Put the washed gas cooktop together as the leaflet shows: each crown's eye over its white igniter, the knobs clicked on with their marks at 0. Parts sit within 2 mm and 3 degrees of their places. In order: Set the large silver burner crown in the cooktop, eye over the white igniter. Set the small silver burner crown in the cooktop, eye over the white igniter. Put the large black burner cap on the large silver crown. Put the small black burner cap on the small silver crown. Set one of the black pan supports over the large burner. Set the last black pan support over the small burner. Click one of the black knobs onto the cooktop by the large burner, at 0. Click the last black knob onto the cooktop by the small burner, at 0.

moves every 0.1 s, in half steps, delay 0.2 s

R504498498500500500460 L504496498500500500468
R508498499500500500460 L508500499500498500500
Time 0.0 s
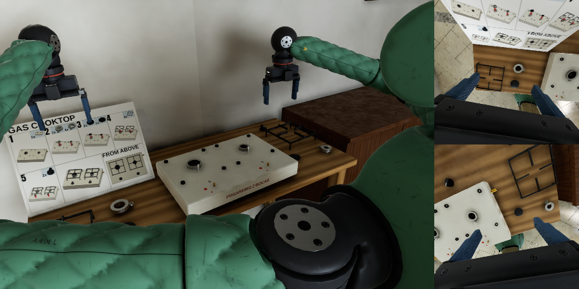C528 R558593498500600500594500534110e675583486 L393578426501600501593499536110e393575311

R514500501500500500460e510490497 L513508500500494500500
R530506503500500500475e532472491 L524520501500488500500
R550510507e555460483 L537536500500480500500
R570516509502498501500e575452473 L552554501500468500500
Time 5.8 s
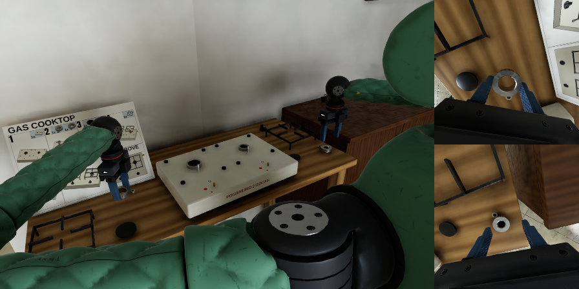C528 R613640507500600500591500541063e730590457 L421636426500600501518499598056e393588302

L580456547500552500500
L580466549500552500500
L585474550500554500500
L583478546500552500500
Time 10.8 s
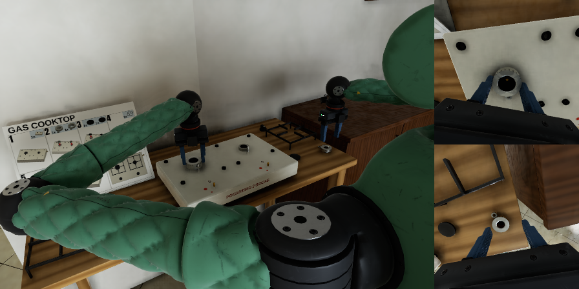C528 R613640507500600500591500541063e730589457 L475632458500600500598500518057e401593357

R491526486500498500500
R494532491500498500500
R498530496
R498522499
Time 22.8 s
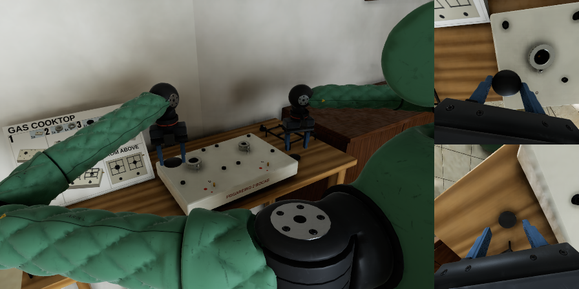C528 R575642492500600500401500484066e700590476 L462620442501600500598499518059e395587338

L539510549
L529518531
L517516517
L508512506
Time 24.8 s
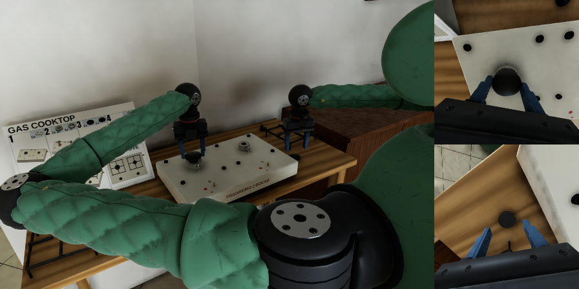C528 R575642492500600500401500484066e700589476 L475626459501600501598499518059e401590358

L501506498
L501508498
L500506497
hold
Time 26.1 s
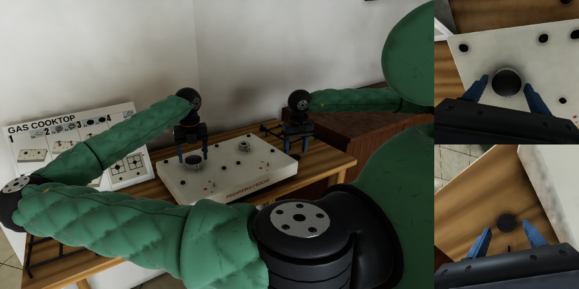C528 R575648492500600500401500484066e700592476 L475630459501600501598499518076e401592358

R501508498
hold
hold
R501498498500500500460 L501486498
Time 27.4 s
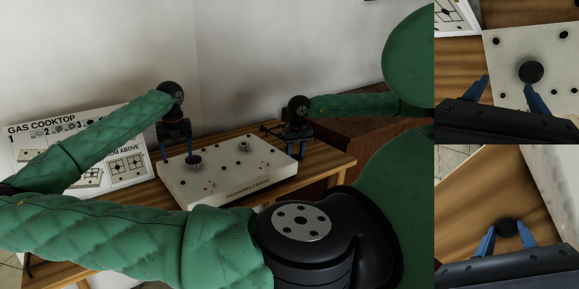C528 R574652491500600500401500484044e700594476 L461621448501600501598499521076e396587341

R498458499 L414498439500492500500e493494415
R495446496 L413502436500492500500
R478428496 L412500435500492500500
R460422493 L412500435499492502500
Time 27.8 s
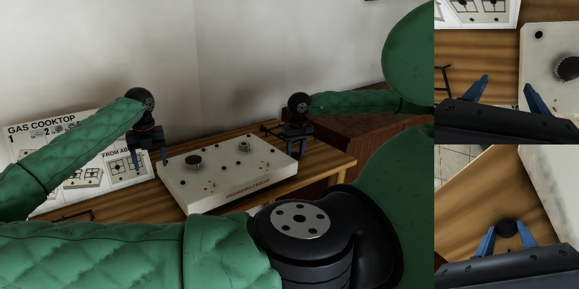C528 R574647491500600500401500484044e699592476 L441622434501600501596499526076e393586319

R439424492 L410504436499492502500
R423432490 L412506435500492500500
R414442489 L414504434500492500500
R410448488e399474529 L413504433499492502500
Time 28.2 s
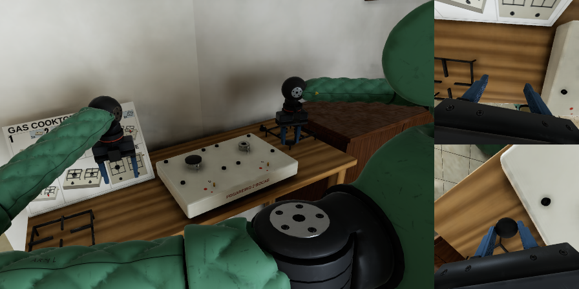C528 R566632490500600500401500483044e691586480 L421623420501600501595499532076e393585298

R406458485 L413508433499492502500
R405464487 L416514435500492500500
R406474485 L423516443502494501500
R411482486 L436518452500496503500
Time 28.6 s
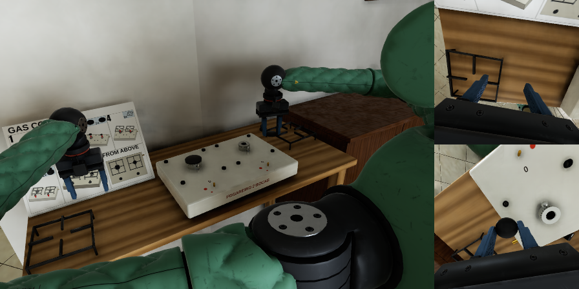C528 R546622488500600500401500484044e671580486 L402625407501600501593499538076e396584281

R422496487 L449522462499496502500
R440512490 L465524474
R469528495 L481518486
R493534500 L493512492
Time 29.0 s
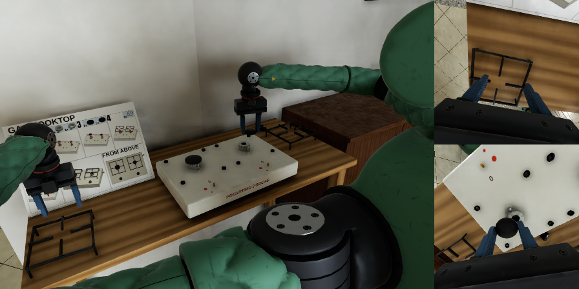C528 R526618485501600500401500484044e652578489 L387630396501600501591499541076e399582270

R503526502
R503516500 L503498500
R501506498
hold
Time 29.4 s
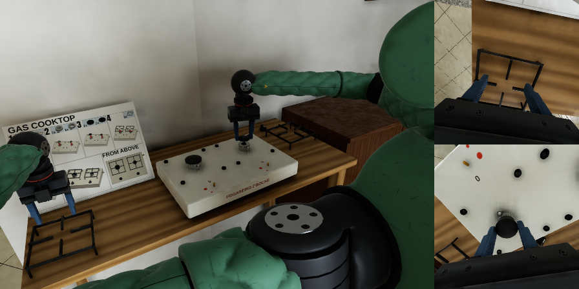C528 R522625485500600500401500484044e648582490 L384634394501600501591499541076e399582268

hold
hold
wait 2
R504496498 L504496501
R506496499
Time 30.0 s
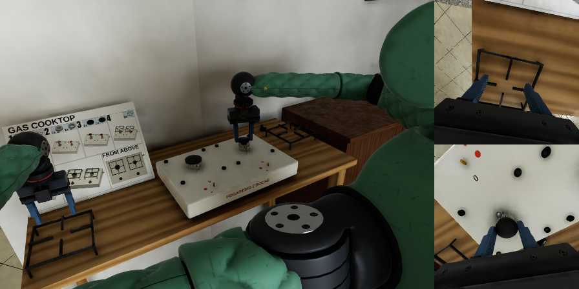C528 R522626485500600500401500484044e648582490 L384634394501600501591499541076e399582268

hold
L504494498
hold
hold
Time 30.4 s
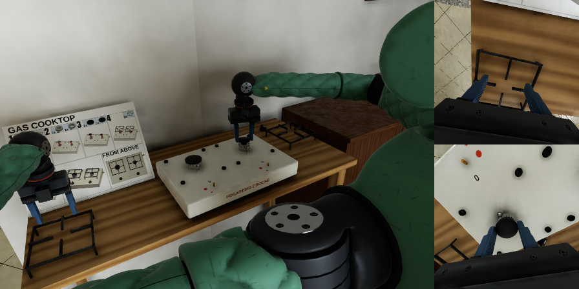C528 R522626485500600500401500484044e648582490 L384634395501600501591499541076e399582269

R503498500
R503500500
R503504500
R503506500
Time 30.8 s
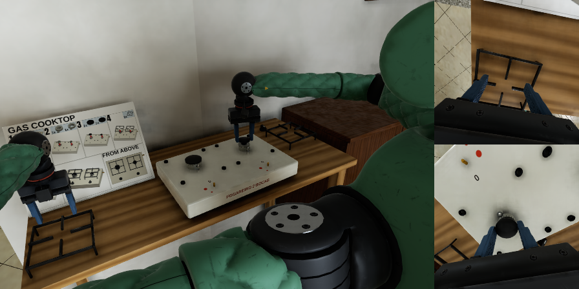C528 R522626485500600500401500484044e648582490 L385633395501600501591499541076e399582269

R503506500
R500506500
R500508500
R501508498
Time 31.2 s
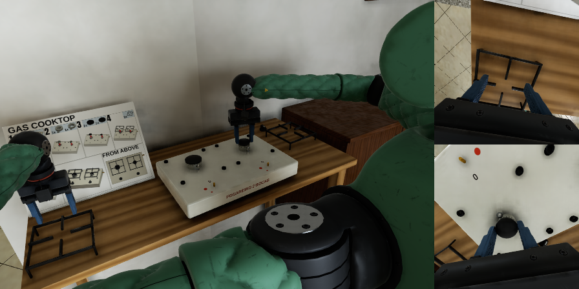C528 R522628485500600500401500484044e648583490 L385633395501600501591499541076e399582269

R504504498
hold
R503498500
hold
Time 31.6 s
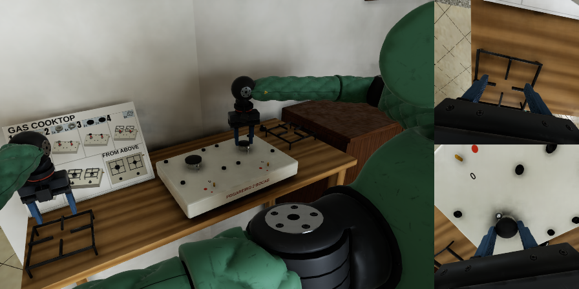C528 R522630485500600500401500484044e648584490 L385633395501600501591499541076e399582269

hold
R501498498500500500517 L503512500500498500460
L503528500500498500460
L503538500500500500460
L504538498500500500473
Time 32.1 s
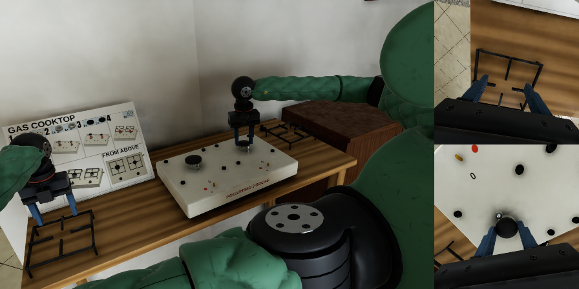C528 R522630485500600500401500484044e648584490 L385636395501600501591499542067e399582269

L504532498
L501520498
hold
hold
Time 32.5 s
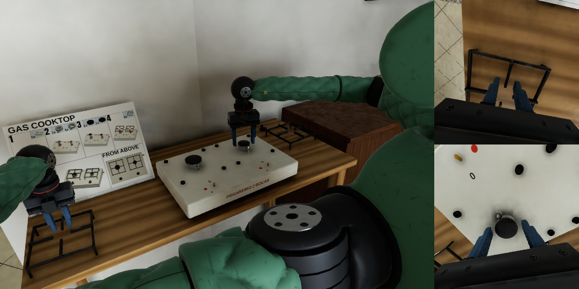C528 R522630485500600500401500484061e648584490 L385644395501600500591499542030e399582269

hold
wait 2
R503488500 L501498498502500501470
R506476502
R512460504500498500500 L504496498500500500500
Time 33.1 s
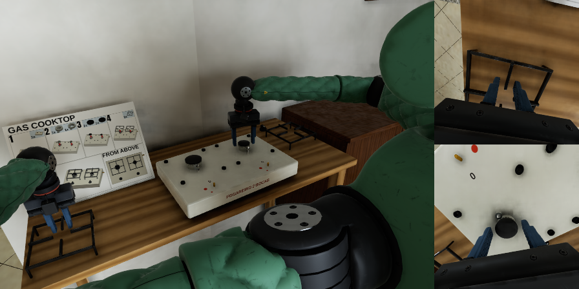C528 R522630485500600500401500484061e648584490 L385644395501600501591499542030e399582269

R524452511500496500500
R552464531500494500500
R581482552500490500500e569494494
R596492566500486500500e579498491 Le495506514
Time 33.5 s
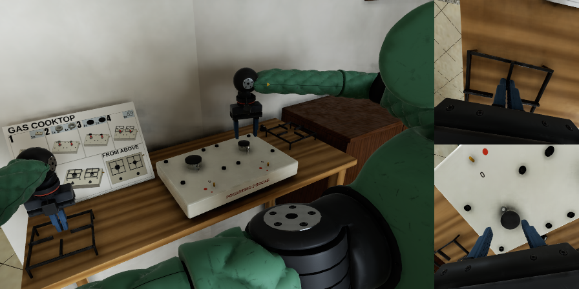C528 R525622487500600500402500482061e650581490 L385645395501600501591499542006e399582268

R594496564500484500500e573504489 L503494500
R591504562500484500500e570512487 L500486500e495512514
R592504563500484500500e569504484 L503474502
R595512563500482500500 L513458510
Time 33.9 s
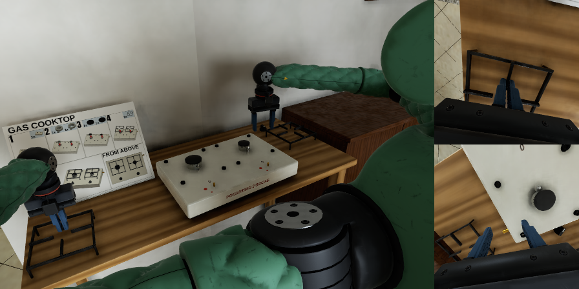C528 R545621501500600500404500471061e667580487 L385644395501600501591499542005e399582268

R591504565502482501500 L523434519
R594514565500484500500 L543430532500498500500
R595520563500484500500 L562432548
R585522553501486498500e526512492 L575442560498498499500e479506579
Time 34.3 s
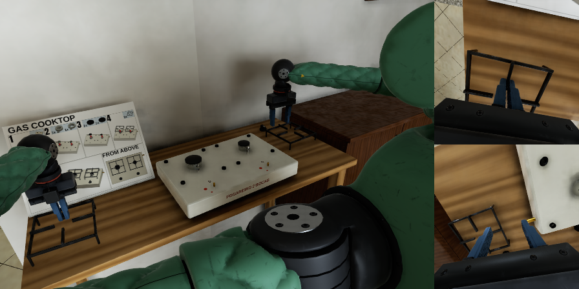C528 R564623515500600500409500459061e684581483 L388635398500600501591499542005e399583270

R576524546501490498500e538512486 L584450567498498499500e478506591
R557528534502492501500e527512487 L588460570500498500500e478508593
R539532524502494501500 L589464568500498500500e483512600
R520522513500496500500 L588466570500498500500e486504604
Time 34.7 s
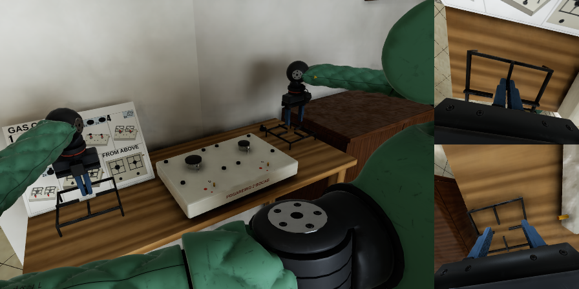C528 R581629526500600500413500451061e696584478 L404624411501600501590499544005e395583283

R509514504 L588472570500498500500
R504506501 L587478567500498500500
L590482567500498500500
L593486569500498500500
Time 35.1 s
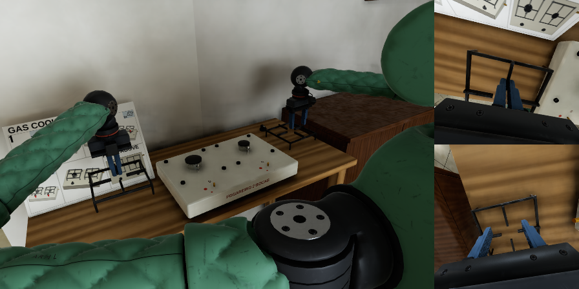C528 R585634529500600499414500449061e700586476 L422619426500600501589499546005e393584302

L592488571500498500500
L591490572500498500500e512504618
L589494571500498500500e516500613
L589498568
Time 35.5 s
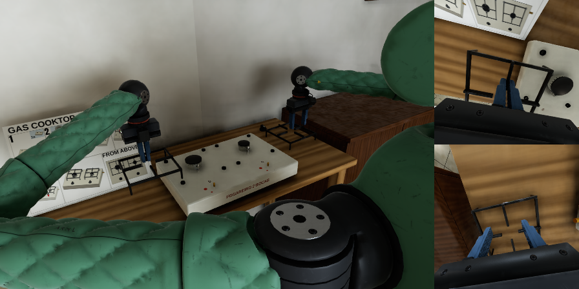C528 R585634529500600500414500449061e700586476 L442617441500600501588500548005e393586324

L586502566498498499500
R501496498 L581502562
L572506553501498498500
L555510540
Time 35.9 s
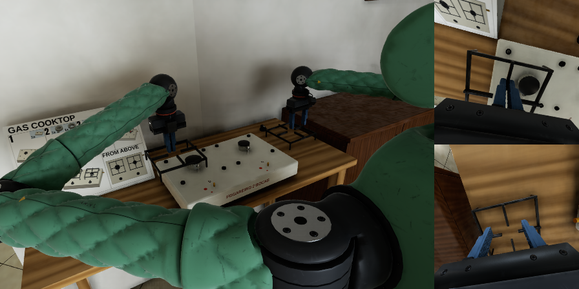C528 R585634529500600500414500449061e700586476 L460618456500600500587500549005e397586346

L543512529e521506555
L525510516500500500500
L512508507
L503504502
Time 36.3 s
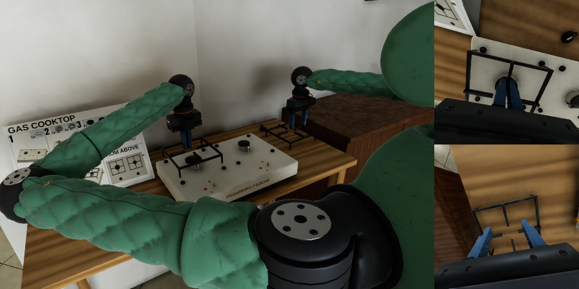C528 R585634529500600500414500449061e700586476 L471621465500600501587499550005e401588360

hold
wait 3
L501496496
R498496496 L498496496
L498496496
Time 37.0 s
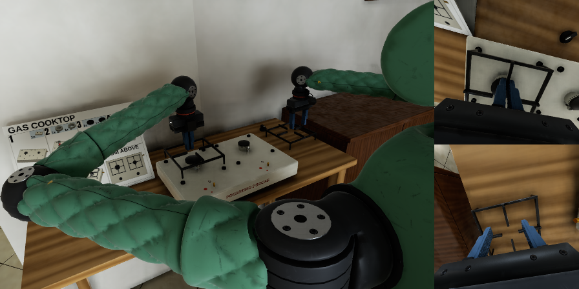C528 R585634529500600500414500449061e700586476 L472622466500600501587499550005e402588362

hold
hold
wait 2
L501498498498500499500
L501500498
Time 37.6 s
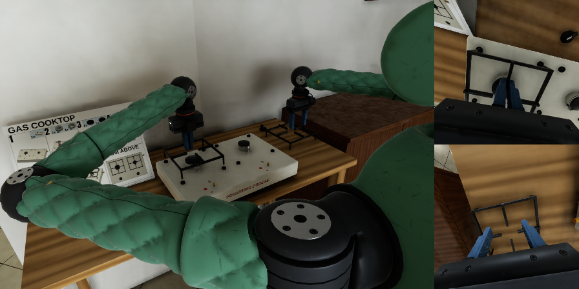C528 R585634529500600500414500449061e700586476 L471623465500600501587499550005e402588361

L501502498
L501504498
L500506497
L500506497
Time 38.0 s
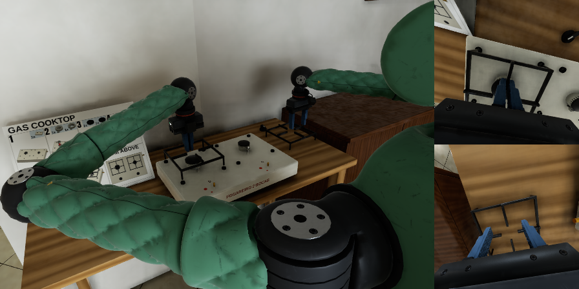C528 R585634529500600500414500449061e700586476 L471624466501600501587499550005e402589362

L501504498
L501504498
L502504497
L501502496
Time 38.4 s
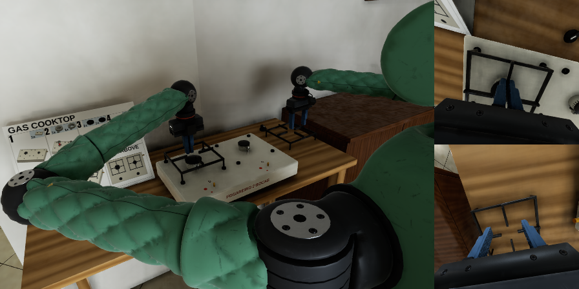C528 R585634529500600500414500449061e700586476 L471626466501600501587499550005e402590361

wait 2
L501496498
hold
R500506500500500500468 L501498498500500500516
R499518502
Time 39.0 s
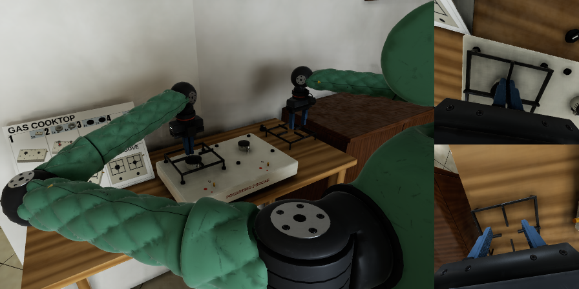C528 R585634529500600500414500449061e700586476 L471627465500600501587499550005e402591361

R499530502
R500538500
R501536498
R501526498
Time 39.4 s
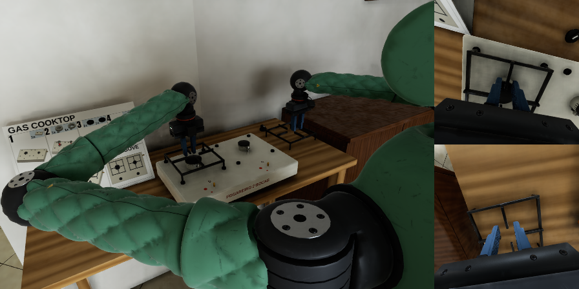C528 R584639529500600499414500449029e700588477 L471627465500600501587499550021e402591361

R501512498
R500504497
hold
hold
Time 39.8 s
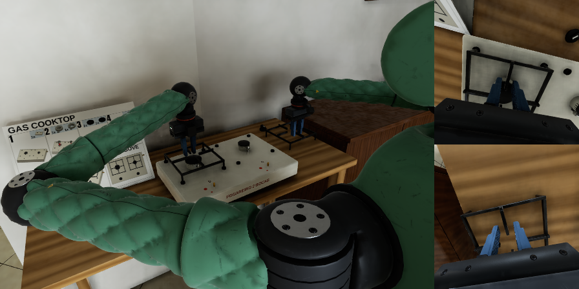C528 R585644529500600499414500449029e700590476 L471627465501600501587499550021e402591361

hold
R501496498500500500470 L501486498
L501474498
L498452499
L494432495
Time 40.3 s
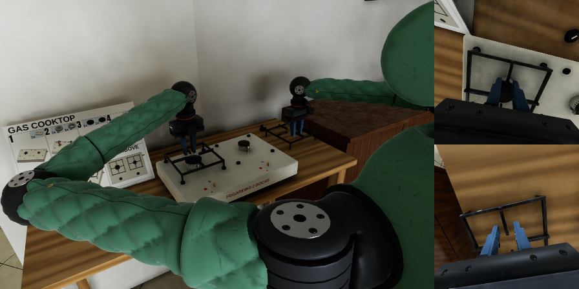C528 R584645529500600499414500449019e700590476 L471626465501600501587499550021e402590361

Re489506504 L484410488e500464503
L470402480
Re488504506 L449406468e489462472
L433422456e484450448
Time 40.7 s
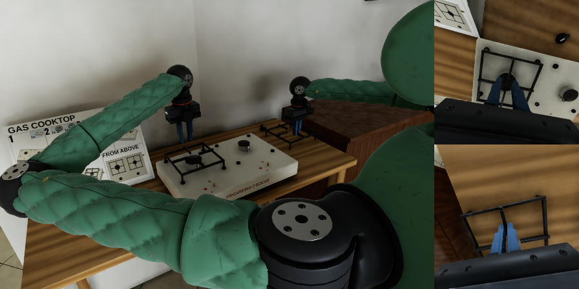C528 R584645529500600499414500449005e700590476 L469610464500600501587499550021e402585361

R500488497 L424444454e482458440
R498474499500498500500 L428466456e484482444
R496452499502490501500 L440492463
R491432496502480501500 L451502472
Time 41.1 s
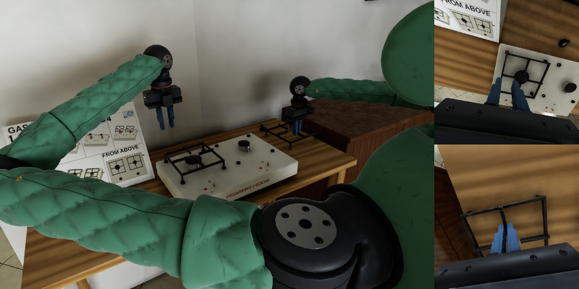C528 R585644529500600499414500449005e700590476 L455596456501600501587499550021e398575349

R477416483502468501500 L471508481
R464410471500458500500 L487508490
R450414460502450501500 L496504495
R440432453502448501500e450472520
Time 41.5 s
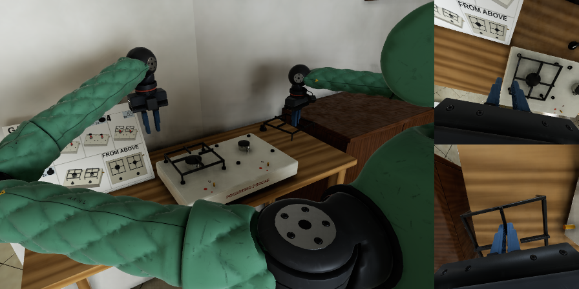C528 R581629527500600500425500434005e698586477 L446597451501600501587499550021e396575340

R432446450500444500500
R429456448500444500500
R428468442500442500500
R424472439502442501500
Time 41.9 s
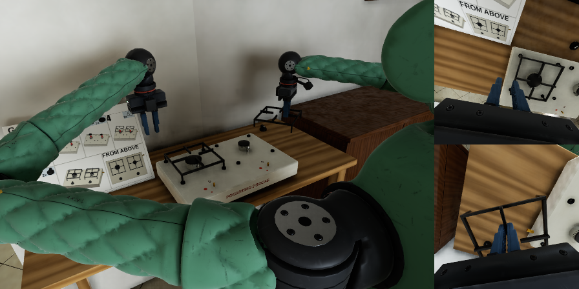C528 R567617518501600500457500410005e689579481 L445598450501600501587499550021e395575339

R424482439500444503500
R422490440499442502500
R423502443499444502500e423506517
R426510445499448502500e422506515
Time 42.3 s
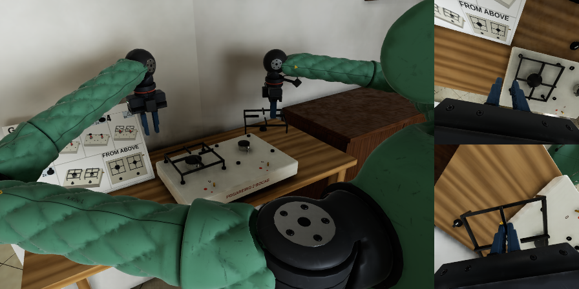C528 R551612505501600500499500400005e676577485 L445598450501600501587499550021e395575339

R435516450500456503500
R444520454502464501500
R459524465500472500500
R472530474499480502500
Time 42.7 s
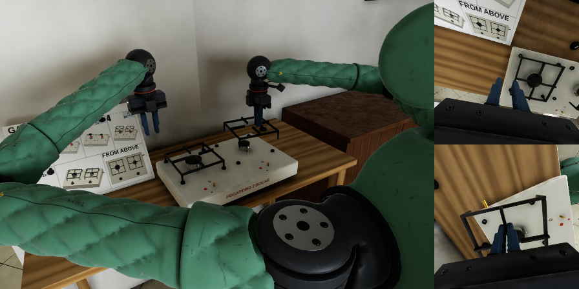C528 R535616494501600500535500406005e662578488 L445598451501600501587499550021e395576339

R487524488499488502500
R496516495499494502500
R500506497
hold
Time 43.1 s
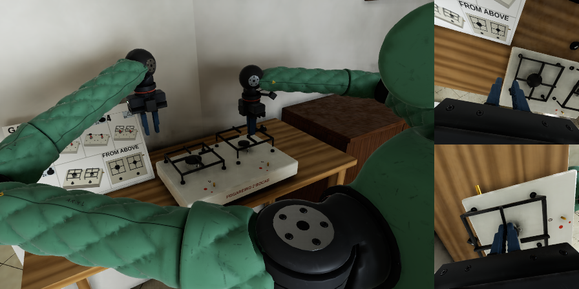C528 R529622489501600500548500412005e655581489 L445598451501600501587499550021e395576339

hold
hold
hold
R504496498500498503500
hold
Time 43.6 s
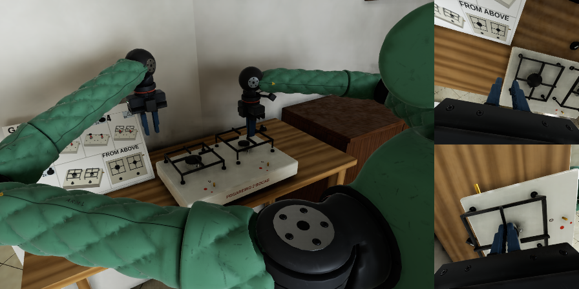C528 R529623489501600500548500412005e655582489 L445598450501600501587499550021e395576339

L506496499
hold
hold
hold
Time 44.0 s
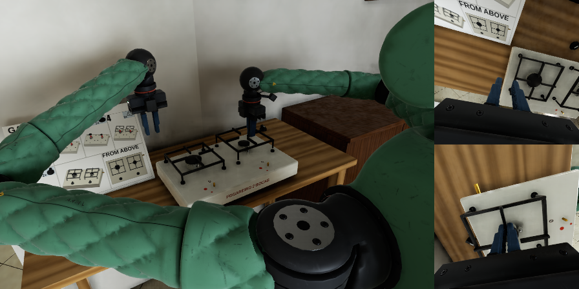C528 R529623489500600500549500413005e655582489 L445598451501600501587499550021e395576339

R501494498500500500500
R501496498498500499500
R501500498
R503504500
R503504500
R503502500
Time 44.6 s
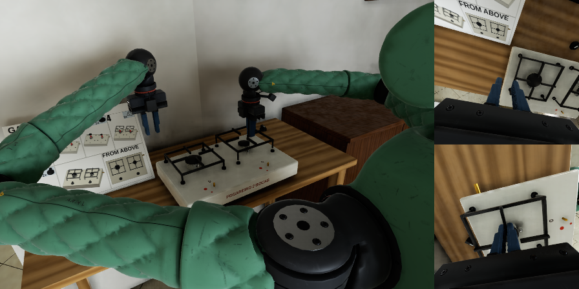C528 R529624489501600500549499413005e655582489 L445598451501600501587499550021e395576339

R504502498
R504502498
R501502498
R501502498
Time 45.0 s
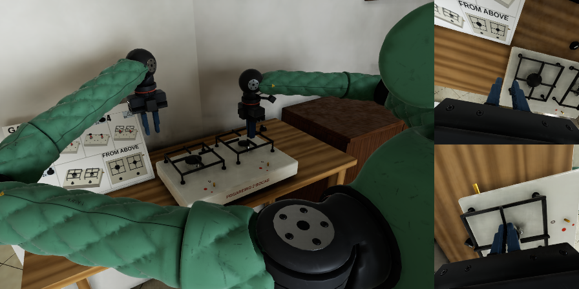C528 R529625489501600500549499413005e655583489 L445598451501600501587499550021e395576339

R501502498
hold
hold
hold
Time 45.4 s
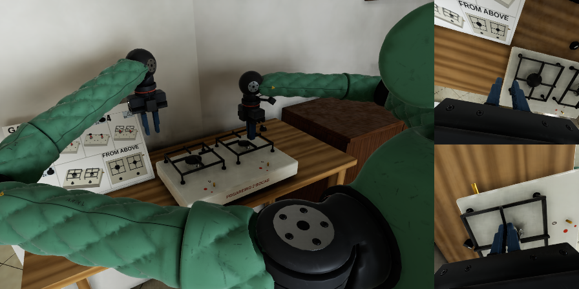C528 R529627489501600500549499413005e655584489 L445598451501600501587499550021e395576339

hold
hold
R504496501
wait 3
R502498497500500500528 L508500509500502500512
